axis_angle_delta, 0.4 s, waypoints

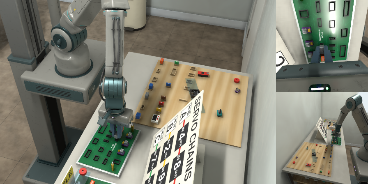R 353 -286 896, 0 0 -100, -100 6 0, 11. Base. Camera 652 -1046 1835, -21 71 -67, 96 28 0

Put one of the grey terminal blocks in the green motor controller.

position: 0.2 0.0 -0.5; gripper: 0.0
base: 0.0 0.0 0.0
